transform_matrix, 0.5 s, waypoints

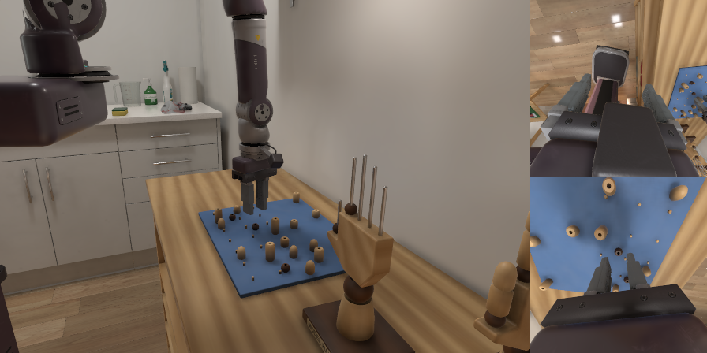R 214 -485 70, 0 1 -100, -61 79 0, 30. L 347 -48 276, 0 0 -100, 0 -100 0, 94. Base. Camera -555 -450 394, 95 -7 -31, -8 -100 0
right matrix: -0.789 -0.614 -0.001 0.214 -0.614 0.789 0.005 -0.485 -0.002 0.005 -1.000 0.070; gripper: 0.030
left matrix: 1.000 0.000 0.001 0.347 0.000 -1.000 0.000 -0.048 0.001 0.000 -1.000 0.276; gripper: 0.094
base: 0.000 0.000 0.000

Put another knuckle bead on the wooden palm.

right matrix: -0.789 -0.614 -0.001 0.214 -0.614 0.789 0.005 -0.485 -0.002 0.005 -1.000 0.024
left matrix: 1.000 0.000 0.002 0.347 0.000 -1.000 -0.001 -0.048 0.002 0.001 -1.000 0.276
base: 0.000 0.000 0.001
